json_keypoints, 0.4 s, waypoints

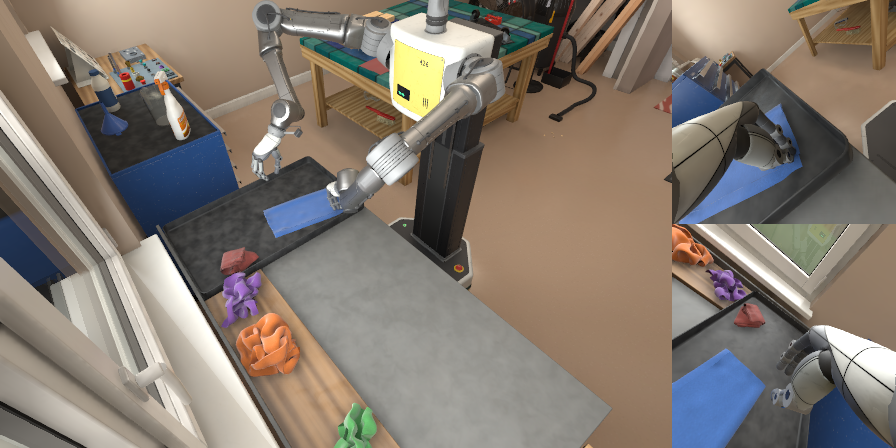R 605 -227 184, 0 0 -100, 100 0 0, 30, tips 15 28 134, 25 74 135, 7 74 135, -11 74 132. L 417 -68 22, 0 0 -100, 12 99 0, 0, tips 18 -48 135, 26 -55 136, 6 -52 134, -11 -52 131. Base. Camera 1026 860 1061, -37 -59 -72, -81 59 -7
{"right": {"points": [604.7, -227.1, 303.6, 579.4, -227.6, 183.6, 629.7, -227.4, 183.6], "thumb": [14.8, 27.6, 133.8], "index": [24.9, 74.0, 135.3], "middle": [6.7, 74.2, 134.9], "ring": [-11.0, 73.9, 131.6]}, "left": {"points": [416.3, -68.2, 142.0, 417.8, -57.9, 22.0, 415.3, -77.7, 21.9], "thumb": [18.1, -48.3, 134.6], "index": [26.1, -54.6, 135.7], "middle": [5.9, -51.8, 134.2], "ring": [-11.2, -51.6, 131.3]}, "base": [0.0, 0.0, 0.000]}

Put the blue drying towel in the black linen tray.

{"right": {"points": [604.8, -227.2, 303.7, 579.1, -227.6, 183.7, 630.0, -227.5, 183.6], "thumb": [14.3, 26.8, 134.5], "middle": [6.7, 74.7, 135.0]}, "left": {"points": [416.4, -68.2, 148.9, 417.9, -57.6, 29.0, 415.4, -77.4, 28.9], "thumb": [19.2, -59.8, 131.4], "index": [23.7, -47.0, 132.7], "middle": [5.8, -50.3, 133.5], "ring": [-11.2, -51.5, 131.3]}}
